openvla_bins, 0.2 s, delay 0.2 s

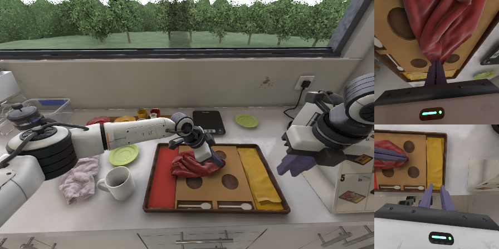R 285 130 415, 2 65 76, 99 8 -10, 25. L 128 152 588, 56 59 58, -13 -62 77, 2. Base. Head -3 39. Camera 533, 0 -78 -63

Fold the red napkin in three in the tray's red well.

128 128 128 128 128 128 49 128 128 128 128 129 127 47 128 128 128 128 128
